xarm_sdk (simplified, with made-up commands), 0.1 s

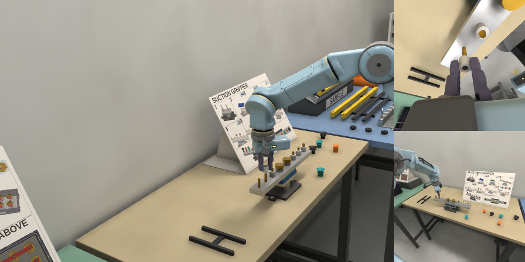R 627 111 134, 0 0 -100, -70 -71 0, 16. Base. Camera 28 1241 715, 56 -76 -34, -81 -58 -5
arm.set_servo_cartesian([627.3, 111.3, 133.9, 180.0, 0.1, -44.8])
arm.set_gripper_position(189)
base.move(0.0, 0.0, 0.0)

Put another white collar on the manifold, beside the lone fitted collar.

arm.set_servo_cartesian([627.2, 110.3, 127.9, 180.0, 0.1, -44.7])
arm.set_gripper_position(3)
